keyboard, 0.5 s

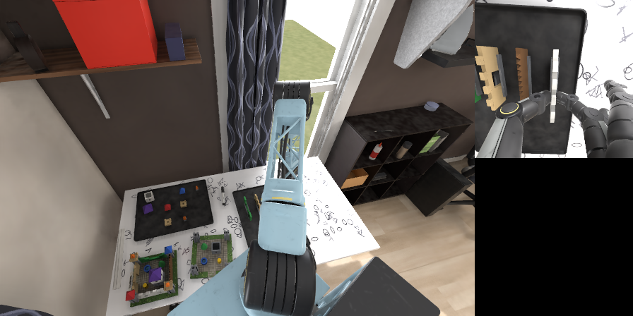R 267 1082 715, 0 100 0, 97 0 25, 2, tips 0 -15 174, 30 100 174, 0 11 176, -30 103 173. Base. Camera 1164, 0 72 69, 100 0 0

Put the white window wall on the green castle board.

> a45 r46 s43 e1 x2 index 0 -4 1 ring 0 -6 2
